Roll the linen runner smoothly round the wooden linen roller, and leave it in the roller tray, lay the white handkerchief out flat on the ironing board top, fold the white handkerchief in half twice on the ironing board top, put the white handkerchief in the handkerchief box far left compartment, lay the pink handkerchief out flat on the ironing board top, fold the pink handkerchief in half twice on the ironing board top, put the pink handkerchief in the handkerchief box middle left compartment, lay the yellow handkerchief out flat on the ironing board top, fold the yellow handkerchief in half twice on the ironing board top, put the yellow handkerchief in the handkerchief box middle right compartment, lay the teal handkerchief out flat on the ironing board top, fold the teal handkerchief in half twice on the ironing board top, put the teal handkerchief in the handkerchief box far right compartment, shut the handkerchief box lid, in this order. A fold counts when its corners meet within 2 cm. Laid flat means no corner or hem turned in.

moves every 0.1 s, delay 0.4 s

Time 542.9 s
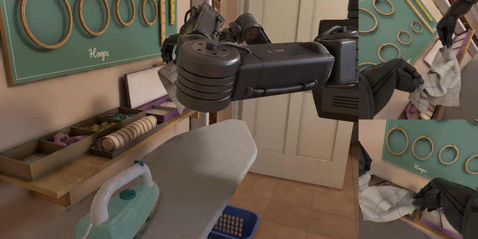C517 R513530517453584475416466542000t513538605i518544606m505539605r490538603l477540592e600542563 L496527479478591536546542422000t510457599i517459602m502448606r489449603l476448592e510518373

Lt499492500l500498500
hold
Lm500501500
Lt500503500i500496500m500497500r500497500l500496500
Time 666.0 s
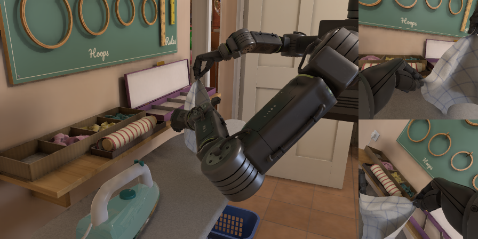C517 R515547532462592504408462511000t512538604i515544606m502539605r489539602l477540591e614522572 L501579500510563577590528466000t513461604i519456606m503462605r489461602l477461592e524565383

R496508507499501497500 L487482498483506511500
R496508508499501497500 L487482499483506511500
R496508508 L487481500483506511500
R496509509500502497500 L488481501484505511500
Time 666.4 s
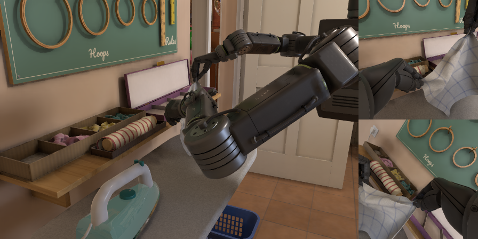C517 R513549535465594504407465512000t512538604i515544606m502539605r489539602l477540591e613522572 L496573499505577563583532454000t512460604i519456606m504464604r489461602l477461592e514551385

R496510508 L488481503484505511500
R496511508500502497500 L488481503484505511500
R495511508500501497500 L488481503484506511500
R495510508500501497500 L489481504483506511500
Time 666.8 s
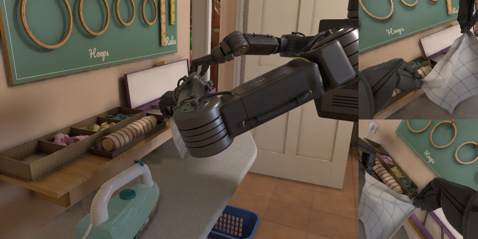C517 R512551537468595504406468514000t512538604i515544606m502539605r489539602l477540591e613522572 L492569498500586550577532445000t512460603i519456606m503464604r489461602l477461592e510544387

R495510508500501497500 L490481504483506511500e490472520
R495510507500501497500 L491481505484505510500t503482491
L494486504489504508500
hold
